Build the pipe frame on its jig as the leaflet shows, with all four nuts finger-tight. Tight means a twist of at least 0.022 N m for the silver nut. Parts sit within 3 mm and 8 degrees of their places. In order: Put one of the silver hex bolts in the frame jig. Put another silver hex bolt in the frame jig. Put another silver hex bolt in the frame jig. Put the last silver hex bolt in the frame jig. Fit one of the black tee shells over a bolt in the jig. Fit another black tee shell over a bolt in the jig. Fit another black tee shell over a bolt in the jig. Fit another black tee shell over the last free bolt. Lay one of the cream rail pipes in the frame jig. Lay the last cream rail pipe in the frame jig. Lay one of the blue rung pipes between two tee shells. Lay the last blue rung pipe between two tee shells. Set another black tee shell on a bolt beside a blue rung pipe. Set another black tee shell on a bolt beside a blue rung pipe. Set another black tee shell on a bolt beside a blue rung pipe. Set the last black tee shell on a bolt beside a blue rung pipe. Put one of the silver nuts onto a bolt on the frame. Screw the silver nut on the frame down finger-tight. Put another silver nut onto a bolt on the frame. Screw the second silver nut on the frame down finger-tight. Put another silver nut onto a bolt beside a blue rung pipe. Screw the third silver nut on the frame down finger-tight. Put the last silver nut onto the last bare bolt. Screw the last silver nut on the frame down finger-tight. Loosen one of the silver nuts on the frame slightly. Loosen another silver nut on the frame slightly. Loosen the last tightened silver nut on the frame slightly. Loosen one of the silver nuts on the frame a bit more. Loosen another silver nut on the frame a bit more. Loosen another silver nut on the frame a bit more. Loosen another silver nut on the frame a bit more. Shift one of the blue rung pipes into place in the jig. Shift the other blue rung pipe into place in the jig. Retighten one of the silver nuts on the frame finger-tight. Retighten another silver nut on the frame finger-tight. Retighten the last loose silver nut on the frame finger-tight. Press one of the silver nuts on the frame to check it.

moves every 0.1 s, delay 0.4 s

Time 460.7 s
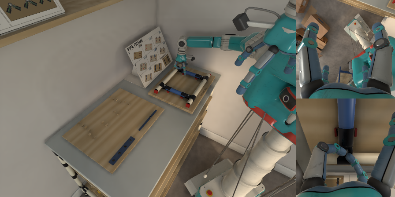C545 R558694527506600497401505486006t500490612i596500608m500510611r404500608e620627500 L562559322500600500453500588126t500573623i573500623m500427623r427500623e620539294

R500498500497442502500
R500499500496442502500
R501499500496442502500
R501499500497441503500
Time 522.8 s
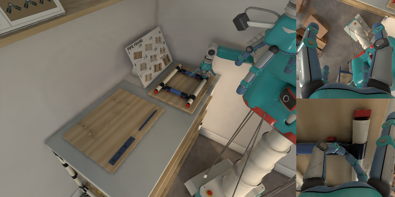C545 R594694504494600504497504400005t500490612i592500612m500508609r404500608e663644472 L562559322500600500453500588126t500573623i573500623m500427623r427500623e620539294

R500501500497560502500m500503503e489515487
R500500500497556502500e497504496
R501496500498535501500m500504504e503497503
R501493500499508500500e508489510
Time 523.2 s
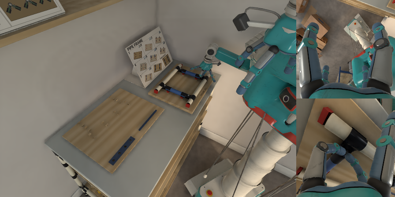C545 R594694504494600503421497439003t500491611i592500612m500508610r404500608e658654464 L562559322500600500453500588126t500573623i573500623m500427623r427500623e620539294

R500493500501478499500e514479518
R500495501503454499500m500500499e515476519
R501497500503444498500m500499498e512478516
R500498500503443498500m500498498
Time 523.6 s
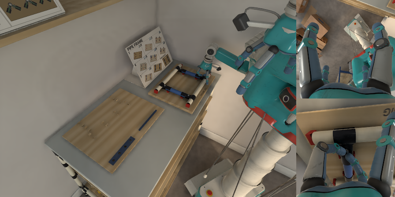C545 R595693504494600503401495485006t500491611i592500612m500510613r404500608e658653465 L562559322500600500453500588126t500573623i573500623m500427623r427500623e620539294

R500498500503442498500m500499499e510474518
R501499500503442498500e506484511
R500499500504442498500e502496503
R500500500503446498500e501496503
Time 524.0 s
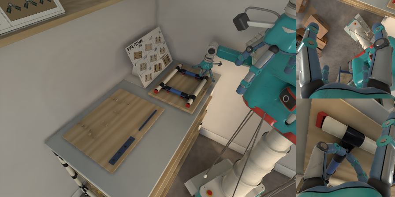C545 R594692504494600504440499420006t500491611i592500612m500510611r404500608e664642473 L562559322500600500453500588126t500573623i573500623m500427623r427500623e620539294

R500503500502466499500e500499500
R500506500501492500500e498511492
R500505500499523501500e493524483
R501502500497547502500t500499501e489528479
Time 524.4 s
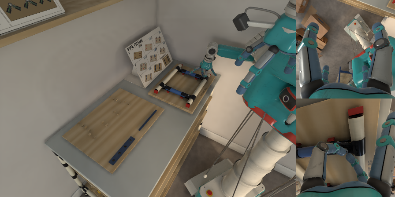C545 R594692504494600504521505402005t500491611i592500612m500510611r404500608e665638477 L562559322500600500453500588126t500573623i573500623m500427623r427500623e620539294

R500501500496557502500m500501502
R500501500496559502500m500502502
R500501500496560502500t500498502
R500501500496560502500t500498503m500502503e488518485
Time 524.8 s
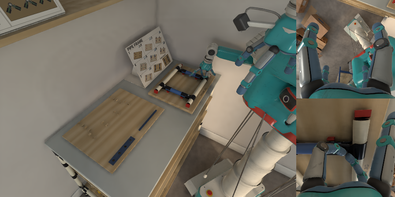C545 R594694504494600504497504400003t500492610i592500612m500508609r404500608e663645471 L562559322500600500453500588126t500573623i573500623m500427623r427500623e620539294

R501501500497559502500m500503503e493510491
R501501500497555502500e495506494
R500497500497535501500t500497503m500503503e498502499
R500494500499509500500e504493507
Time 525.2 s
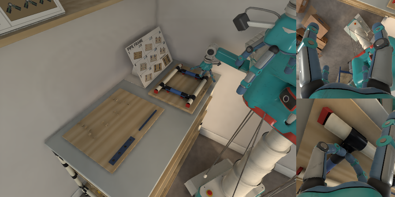C545 R594694504494600504427498431003t500492610i592500612m500508610r404500608e659653465 L562559322500600500453500588126t500573623i573500623m500427623r427500623e620539294

R500494501502479499500e514481517
R501495501503454498500t500499500m500500499e518474521
R501497500503444498500t500501499m500499499e513477517
R500498500503443498500m500499498
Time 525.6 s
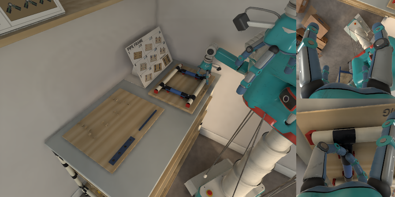C545 R594693504494600504401495485007t500490612i592500612m500510613r404500608e657655464 L562559322500600500453500588126t500573623i573500623m500427623r427500623e620539294

R500498500503442498500m500499499e510476518
R501498500503442498500t500501499e508479515
R500499500503442498500e504486509
R500499500503446498500i502500498e501496502
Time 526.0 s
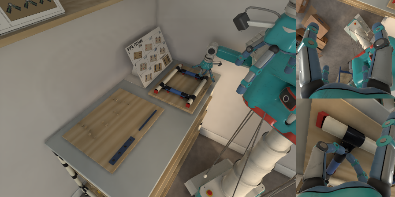C545 R594692504494600504440500420007t500490612i592500612m500510612r404500608e663644472 L562559322500600500453500588126t500573623i573500623m500427623r427500623e620539294

R500499500502466499500e500503498
hold
Ri502500498
R501499500500500500500
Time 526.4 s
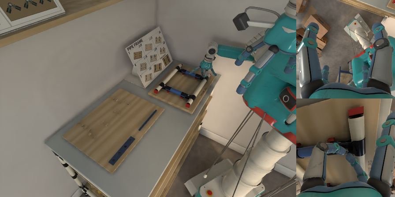C545 R595692504494600504522505402006t500491611i592500612m500510611r404500608e665638477 L562559322500600500453500588126t500573623i573500623m500427623r427500623e620539294

hold
Ri504500497
R500502500
R500506500500504500500
R500504500499525501500i503500497
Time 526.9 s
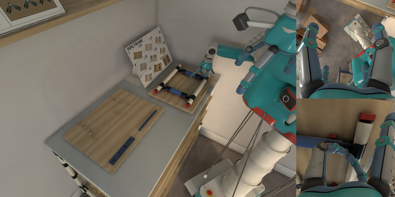C545 R595692504494600504532505405005t500491611i590500614m500509611r404500608e665638476 L562559322500600500453500588126t500573623i573500623m500427623r427500623e620539294

R500501500497547502500i503500497e492523483
R500500500496556502500i503500497
R500500500496559502500m500502503e485528478
R500500501497559502500
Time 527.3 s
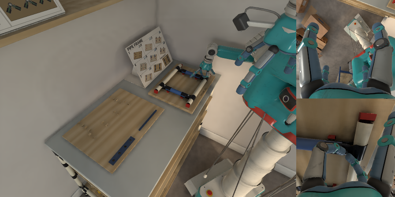C545 R595694504494600504516505401004t500491611i594500611m500508609r404500608e665641474 L562559322500600500453500588126t500573623i573500623m500427623r427500623e620539294

R500500500497559502500m500503503
R500501500497559502500m500504504e491512490
R500500500497555502500e496505496
R501496501498534501500e499500501
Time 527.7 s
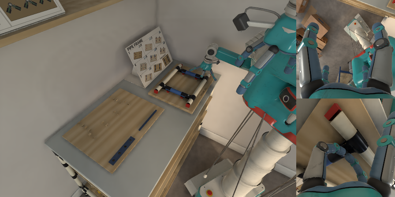C545 R594694504494600503444499417003t500491611i593500611m500507609r404500608e661650468 L562559322500600500453500588126t500573623i573500623m500427623r427500623e620539294

R500492501499508500500m500505504e505492508
R500492501501478499500m500504503e514480518
R501496500503454498500m500500499e518474521
R501498500503444498500m500498498e514478517
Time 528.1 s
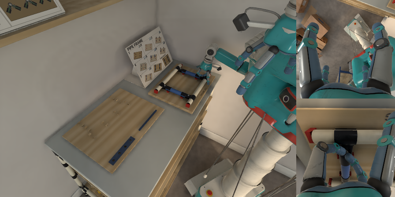C545 R595694504494600504401495486005t500491611i593500611m500509611r404500608e657656463 L562559322500600500453500588126t500573623i573500623m500427623r427500623e620539294

R500498500503442498500
R499498500503442498500e510476517
R500498500503442498500e507479514
R501499500503442498500e504488507
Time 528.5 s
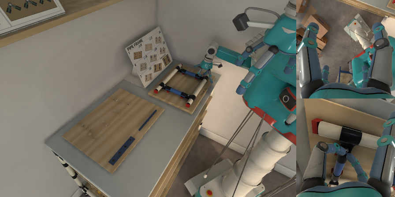C545 R595692504494600504424498435007t500491611i593500611m500511612r404500608e662646471 L562559322500600500453500588126t500573623i573500623m500427623r427500623e620539294

R501500500503446498500e501498501
R500503500502467499500
R500506500501493500500
R500504501499523501500e495515489
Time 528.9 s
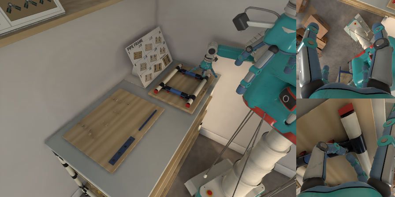C545 R595692504494600504502504400006t500491611i594500611m500510612r404500608e665638477 L562559322500600500453500588126t500573623i573500623m500427623r427500623e620539294

R500501500497546502500e491526482
R500501499496557502500
R500501500496560502500t500499502e490522483
R500500500497560502500
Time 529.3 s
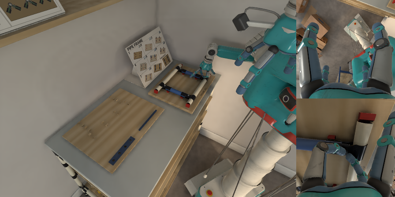C545 R595694504494600504525506403005t500491610i594500611m500510611r404500608e665638476 L562559322500600500453500588126t500573623i573500623m500427623r427500623e620539294

R501500500497559502500m500499500
R500501499496559502500t500498503e487519484
R500500499496556502500e494508493
R501497500498535501500m500499499e501499501
